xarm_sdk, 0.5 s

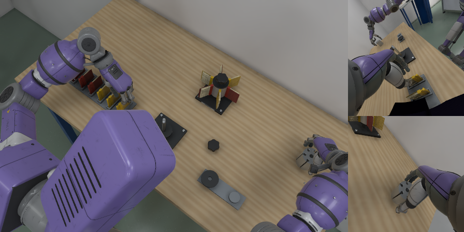R 695 -369 899, 0 0 -100, 87 50 0, 83, tips 15 -2 124, 24 95 125, 7 96 125, -10 41 66. L 467 254 945, 0 0 -100, 0 100 0, 22, tips 15 -28 124, 24 -66 125, 6 -65 125, -10 -40 66. Base. Camera 115 -203 1852, 39 26 -88, 60 -80 3
right.set_servo_cartesian([695.5, -369.1, 899.0, -179.8, -0.1, 119.8])
right.set_gripper_position(731)
right.move_thumb(15.1, -2.1, 124.5)
right.move_index(23.9, 95.3, 125.4)
right.move_middle(6.6, 95.6, 125.4)
right.move_ring(-9.9, 40.6, 66.2)
left.set_servo_cartesian([466.5, 253.8, 944.9, -179.8, 0.2, -180.0])
left.set_gripper_position(194)
left.move_thumb(15.1, -28.2, 124.3)
left.move_index(23.9, -65.6, 125.5)
left.move_middle(5.9, -64.6, 125.4)
left.move_ring(-10.1, -40.3, 66.4)
base.move(0.0, 0.0, 0.0)

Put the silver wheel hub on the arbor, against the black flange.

right.set_servo_cartesian([694.6, -368.0, 898.0, -179.8, -0.1, 119.8])
right.set_gripper_position(427)
right.move_thumb(15.2, 13.8, 124.6)
right.move_index(23.8, 78.5, 125.4)
right.move_middle(6.6, 78.6, 125.4)
right.move_ring(-9.9, 40.6, 66.3)
left.set_gripper_position(192)
left.move_thumb(15.1, -28.2, 124.4)
left.move_index(23.8, -65.4, 125.1)
left.move_middle(5.9, -64.3, 124.9)
left.move_ring(-10.1, -39.5, 65.8)
base.move(0.1, 0.1, 0.0)
